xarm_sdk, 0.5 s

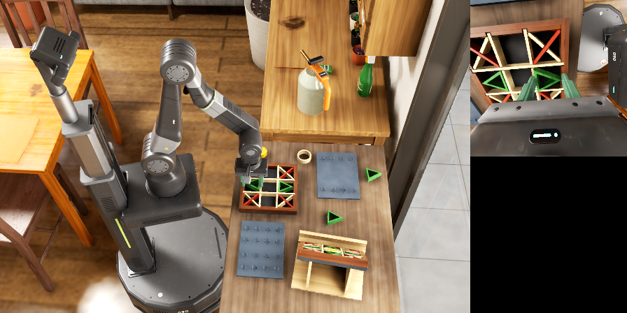R 366 -116 866, 0 0 -100, -96 27 0, 52. Base. Camera 205 -1106 2343, 7 60 -79, 98 -18 -6
arm.set_servo_cartesian([365.9, -116.1, 865.8, -180.0, 0.2, -105.4])
arm.set_gripper_position(402)
base.move(0.0, 0.0, 0.0)

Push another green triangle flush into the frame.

arm.set_servo_cartesian([365.9, -115.6, 865.2, -180.2, 0.2, -105.4])
arm.set_gripper_position(479)
base.move(0.0, -0.1, 0.0)
